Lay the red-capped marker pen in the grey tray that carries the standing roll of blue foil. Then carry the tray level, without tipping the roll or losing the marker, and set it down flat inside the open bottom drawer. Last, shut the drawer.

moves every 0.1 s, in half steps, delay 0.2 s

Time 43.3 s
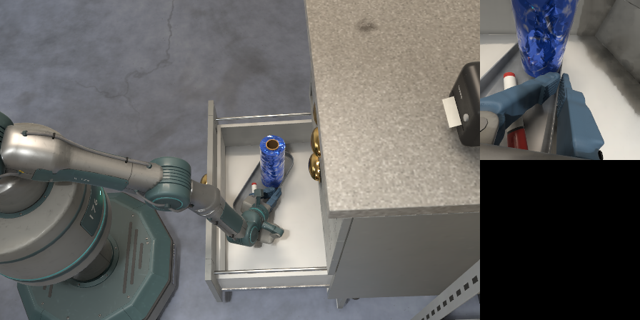C561 R499876422541552575587502451002e435754372

R497512497489502505500
R497512497489502505500
R499510498490500507500
R497510497490500507500
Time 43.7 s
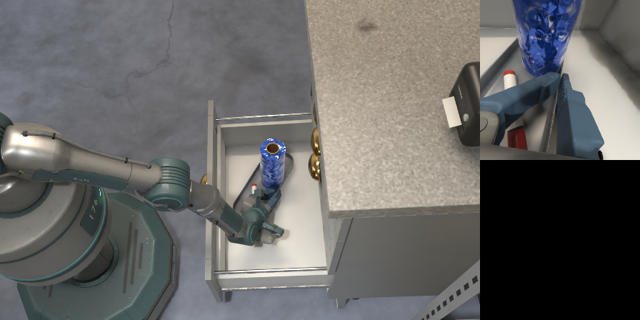C561 R499878422541555573587501451002e434756373

R498506499491500505500
R498508501489500504514
R498506501490500503508
hold
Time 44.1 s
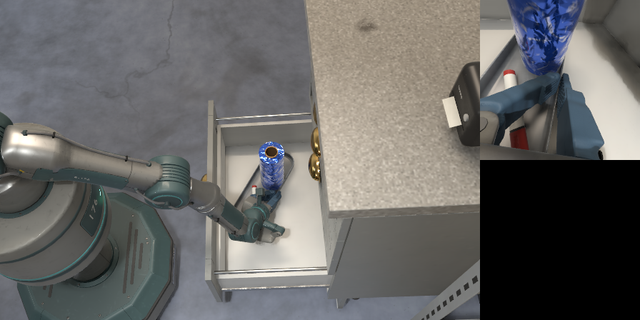C561 R499881421539560570587500451002e434755374

R498498499497500503500
hold
hold
R498498501
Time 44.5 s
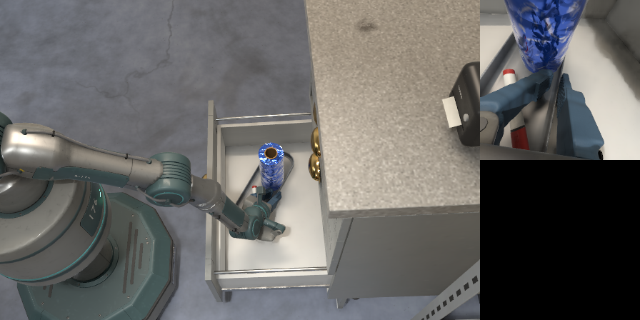C561 R499881421538563567587500451014e435754375

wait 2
R494486495
R493472490
R494446487
R493430490
